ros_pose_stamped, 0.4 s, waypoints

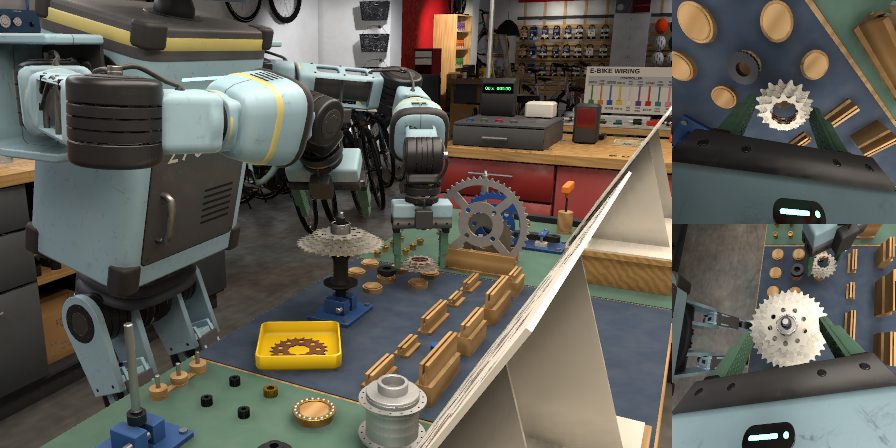R 353 6 196, -13 60 -79, 97 25 3, 93. L 427 222 51, 0 0 -100, 89 47 0, 75. Camera 833 -931 451, -44 86 -26, 89 45 0
right_pose: {position: {x: 0.3535, y: 0.0064, z: 0.1962}, orientation: {x: -0.575, y: -0.750, z: -0.212, w: 0.249}}
right_gripper: {position: 0.0928}
left_pose: {position: {x: 0.4272, y: 0.2218, z: 0.0506}, orientation: {x: -0.517, y: -0.856, z: -0.001, w: 0.000}}
left_gripper: {position: 0.0746}

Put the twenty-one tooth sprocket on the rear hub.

right_pose: {position: {x: 0.3570, y: -0.0113, z: 0.2153}, orientation: {x: -0.513, y: -0.807, z: -0.190, w: 0.223}}
right_gripper: {position: 0.0828}
left_pose: {position: {x: 0.4276, y: 0.2217, z: 0.0634}, orientation: {x: -0.517, y: -0.856, z: 0.000, w: 0.000}}
left_gripper: {position: 0.0649}
